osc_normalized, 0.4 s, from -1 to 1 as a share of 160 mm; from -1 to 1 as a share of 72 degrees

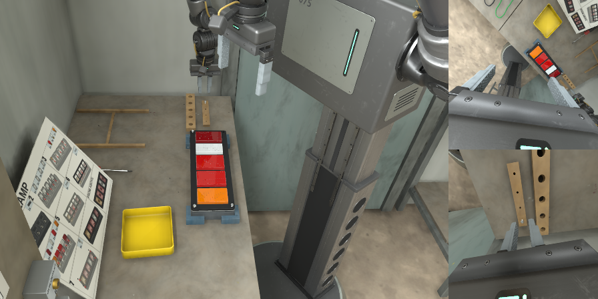R 2 -589 95, 0 0 -100, 88 -48 0, 23. L 314 -40 541, 0 0 -100, 0 -100 0, 110. Base. Camera 795 490 967, -49 -57 -66, -79 61 6

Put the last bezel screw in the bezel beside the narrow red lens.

[-0.108, -0.100, -0.126, 0.004, -0.001, -0.058, 0.58, 0.000, 0.000, 0.000, 0.000, 0.000, 0.000, -1.00, 0.000, 0.000, 0.000]
